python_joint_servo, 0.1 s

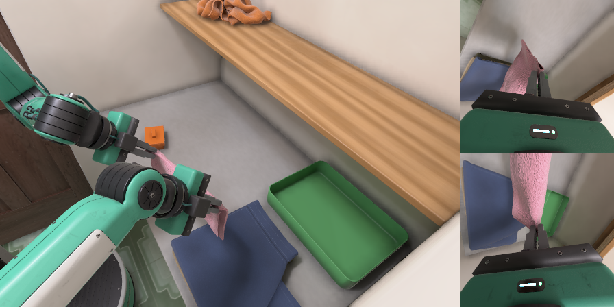R joints 41 42 -60 105 -145 55 -82, 648 -163 257, 59 30 -75, 43 66 61, 5. L joints 16 -1 -50 107 -30 -105 4, 515 12 253, 59 30 -75, 38 72 58, 5. Torso joints 877. Base. Camera 607 -471 716, 15 69 -70, 98 -17 5
right.servo_j([0.720, 0.737, -1.044, 1.824, -2.526, 0.959, -1.431])
right.gripper.move(0.005)
left.servo_j([0.280, -0.019, -0.874, 1.868, -0.517, -1.836, 0.065])
left.gripper.move(0.005)
torso.move(0.877)
base.move(0.000, 0.000, 0.000)

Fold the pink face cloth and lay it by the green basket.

right.servo_j([0.720, 0.738, -1.045, 1.826, -2.531, 0.959, -1.432])
left.servo_j([0.280, -0.018, -0.874, 1.869, -0.518, -1.837, 0.065])
left.gripper.move(0.004)
